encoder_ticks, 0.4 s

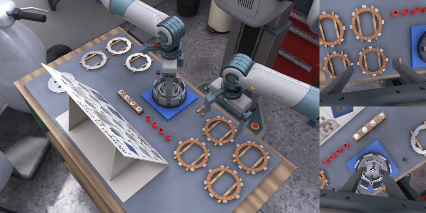R joints 82 14 -90 111 -97 91 -39, 488 27 81, 0 0 -100, -71 -71 0, 65. L joints 76 56 -84 130 81 -91 74, 458 261 74, 0 0 -100, 0 -100 0, 128. Torso joints 730. Camera 976 531 909, -39 -45 -81, -75 66 -1
2985,2209,1029,3308,939,3084,1610,65,2916,2683,1093,3533,2965,1014,2895,128,730

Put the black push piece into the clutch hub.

2992,2210,1034,3309,948,3088,1610,76,2916,2683,1093,3533,2965,1014,2895,128,730
